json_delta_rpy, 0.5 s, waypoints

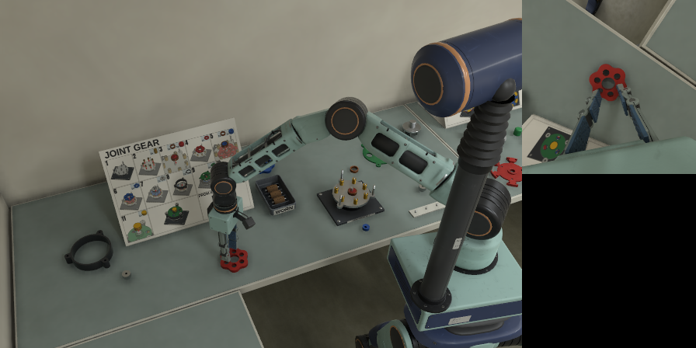R 287 560 45, 1 1 -100, -84 54 0, 38. Base. Camera -697 600 1224, 73 -10 -67, -16 -99 -2

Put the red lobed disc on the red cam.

{"arm": {"position": {"x": 0.1, "y": -0.2, "z": -5.1}, "grip": 0.57}}
